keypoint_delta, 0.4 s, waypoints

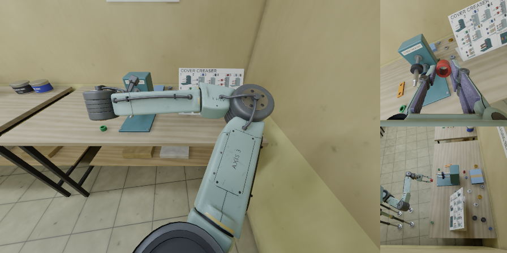R -200 261 503, 8 40 91, 91 34 -23, 32. Base. Head -12 40. Camera 505, 0 64 76, 100 0 0

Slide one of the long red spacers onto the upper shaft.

R403602474494435510482404531 B500500500
